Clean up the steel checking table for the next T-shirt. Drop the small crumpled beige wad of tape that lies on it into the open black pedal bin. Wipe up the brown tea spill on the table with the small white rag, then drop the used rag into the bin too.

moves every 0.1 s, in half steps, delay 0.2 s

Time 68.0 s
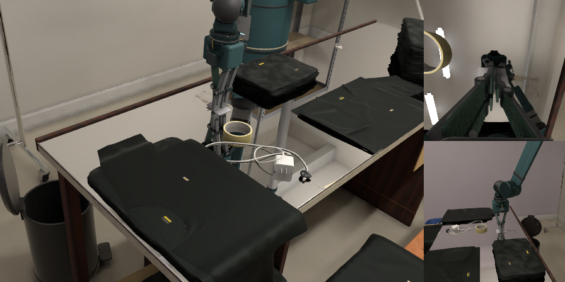C534 R518673569499600500431499572002e538479659

R515506504
R512506507
R510506508
R510504510
R510504510
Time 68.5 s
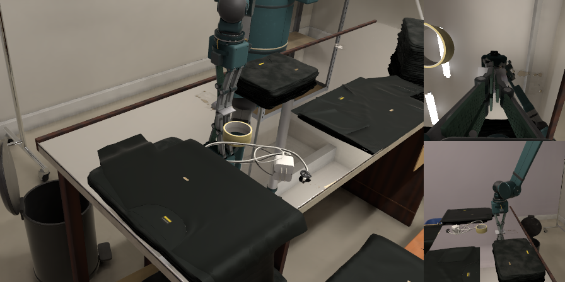C534 R521673570499600500431500572002e540478659

R508504512
R506504513
R505504514
R505504514
R503504515
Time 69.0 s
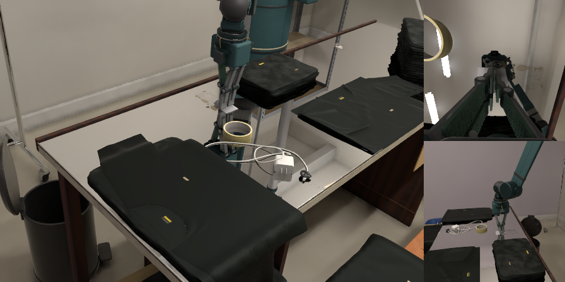C534 R523673573500600500431500572002e540477661

R500504514
R495504511
R491506508
R487506506
R486506505
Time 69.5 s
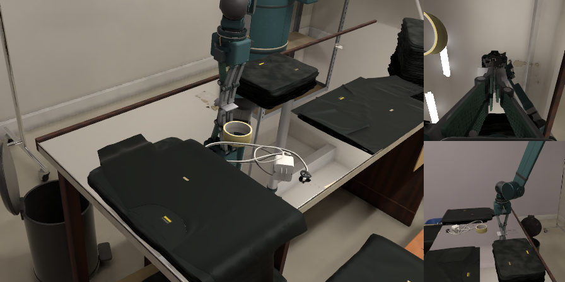C534 R522673576500600500431500572002e540476662

R487506502
R486506500
R484506498
R484508498
R487508495
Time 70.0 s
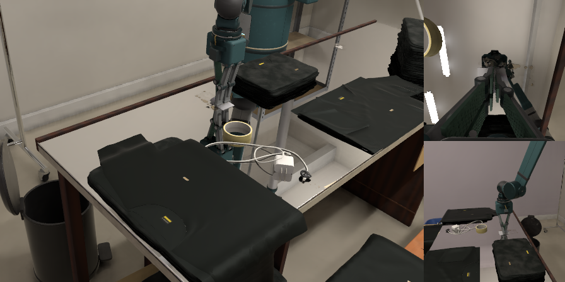C534 R519673577500600500431500572002e538476662

R487508492
R488508489
R488508486
R490506485
R491506487
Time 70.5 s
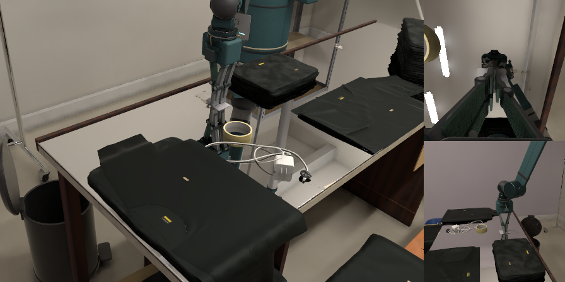C534 R516673575500600501431500572002e536477661

R494506492
hold
hold
R501506497
hold
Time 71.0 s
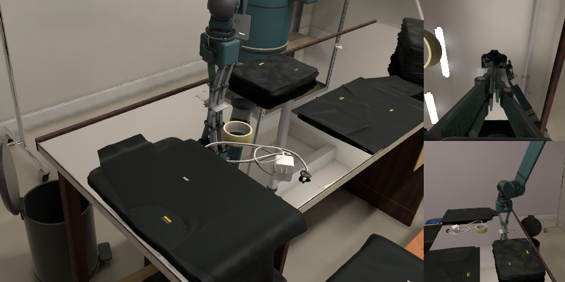C534 R514673574500600500431500572002e536477661

R498506494
R497506488
R495506486
R497504485
R500506486
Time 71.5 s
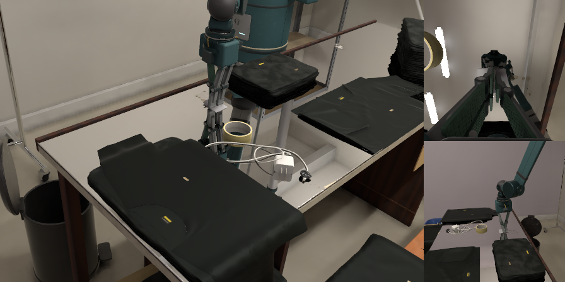C534 R514673572500600501431499572002e536478660

R503506486
R505506487
R509508489
R513508494
R515508497
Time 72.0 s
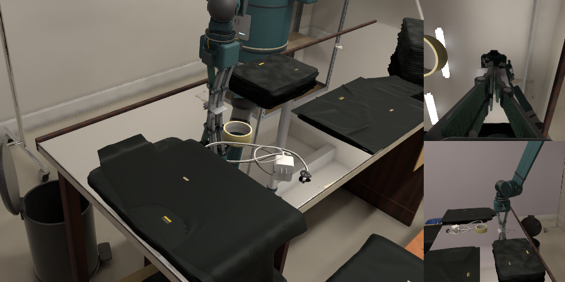C534 R515673569500600501431499572002e536479659

R516508499
R516508499
R516508502
R516506502
R514506503
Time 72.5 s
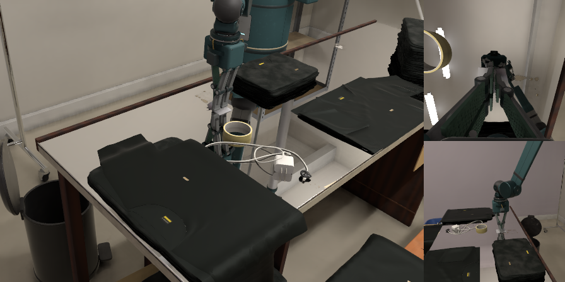C534 R518673569499600500431499572002e538479659

R513508505
R513506508
R513506508
R510506510
R506506513
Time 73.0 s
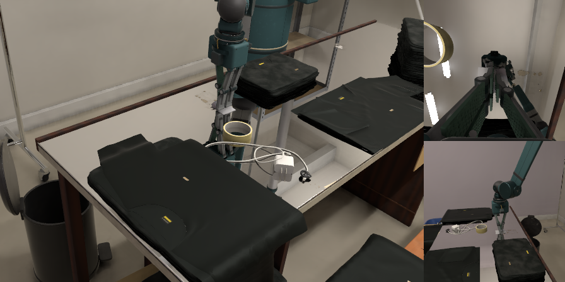C534 R521673570499600500431500572002e540478660

R505506514
R503506515
R503506515
R505506514
R503506512
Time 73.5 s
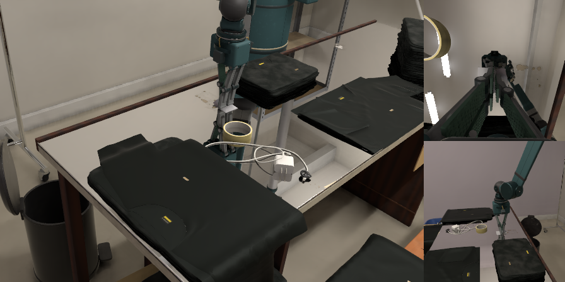C534 R522673574500600500431500572002e540476661

R498506511
R493506507
R488506503
R486506497
R486506493
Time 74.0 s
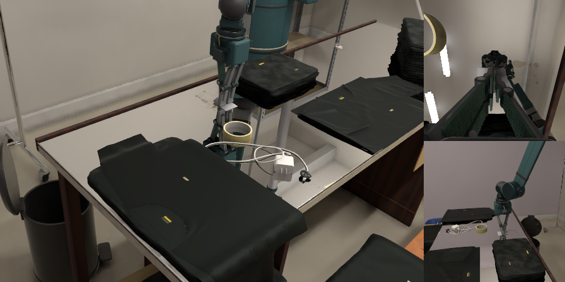C534 R521673576500600500431500572002e539476662

R487506492
R487506492
R487506492
R487506492
R487506492
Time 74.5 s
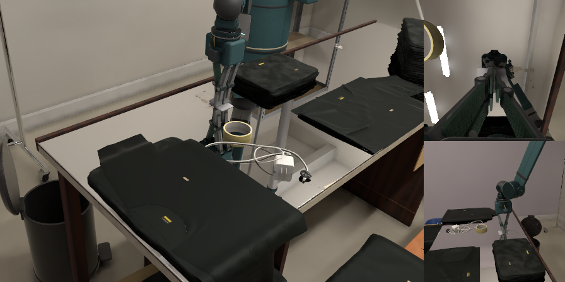C534 R518673575500600501431500572002e538477661

R487506492
R487504492
R487504492
R487506492
R487506492
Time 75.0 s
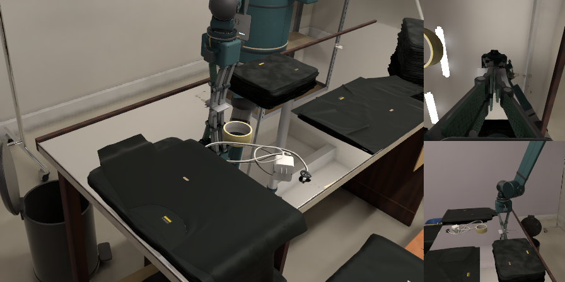C534 R515673573500600501431500572002e536478661

R487504492
R487504495
R487504499
R488504503
R490504507
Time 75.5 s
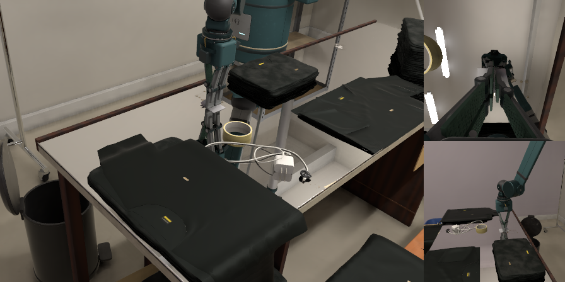C534 R511673572500600500431500572002e534478660

R491506508
R491506508
R491506511
R489506512
R488506511
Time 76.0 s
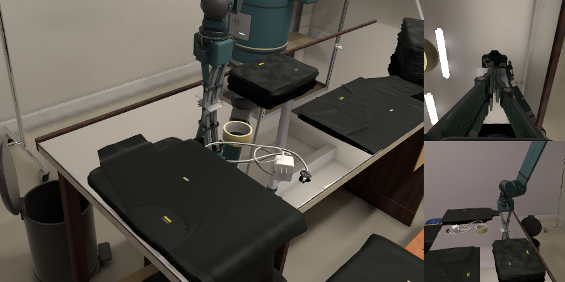C534 R509673574500600500431500572002e533478661

R490504510
R490504510
R490506510
R488506508
R487506506
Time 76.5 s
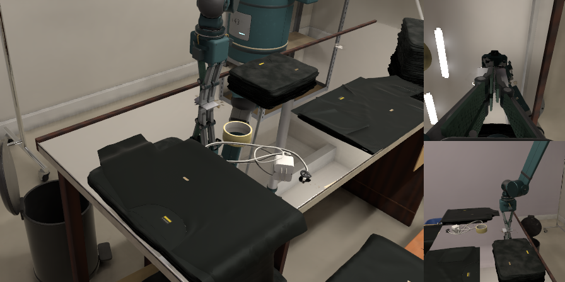C534 R506673577500600500431500572002e531477663

R485506506
R485506503
R485506503
R487506502
R486506500
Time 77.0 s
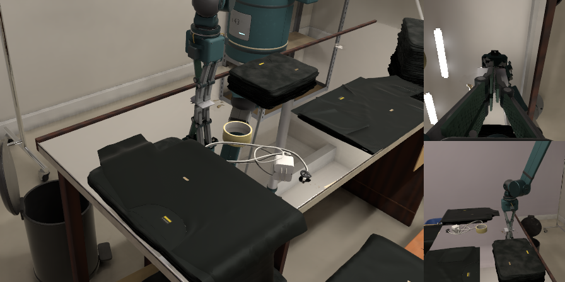C534 R503673578500600500431500572002e529477663

R486506500
R486506500
R486506500
R484506498
R484506498
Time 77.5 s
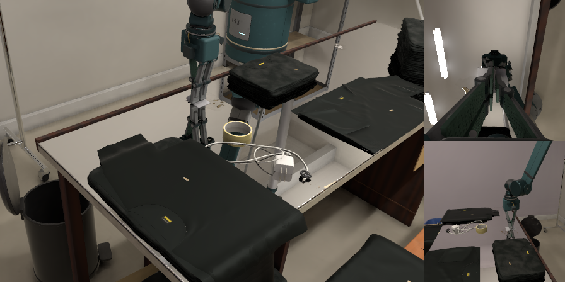C534 R499673578500600500431500572002e528477663

R484504498
R486506497
R489506498
R492504498
R494504499
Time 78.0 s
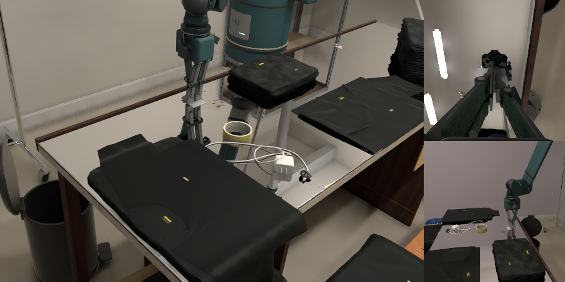C534 R496673578500600500431500572002e526478664

hold
hold
R500502500
R499498503
R500494507
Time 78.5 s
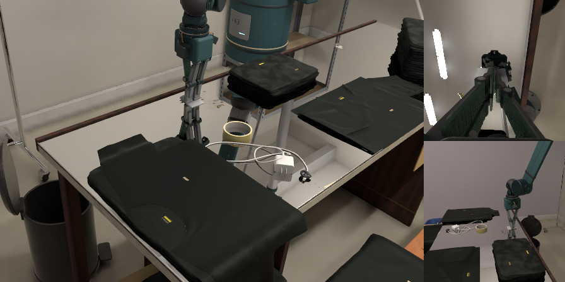C534 R495673578500600500431500572002e526478664

R500490510
R499490513
R497492517
R497496521
R496500522
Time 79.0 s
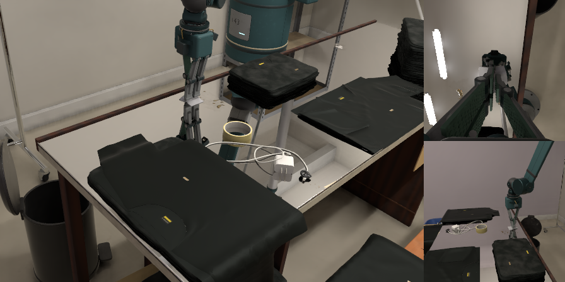C534 R495671581500600500431500572002e526475666

R494502523
R496502522
R500504522
R502506521
R504510517
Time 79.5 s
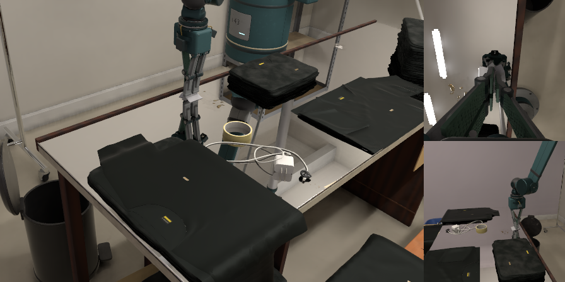C534 R494671587500600500431500572002e525474669

R503512512
R503510508
R502508503
hold
hold
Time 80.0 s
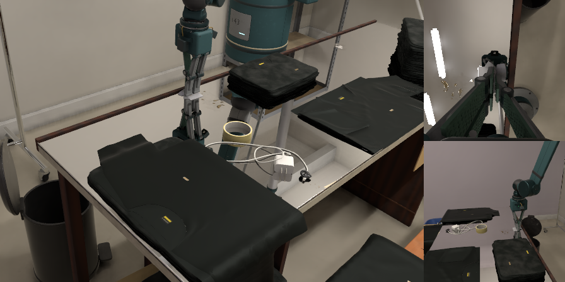C534 R494673590500600500431500572002e525474668

R501506502
hold
hold
hold
hold
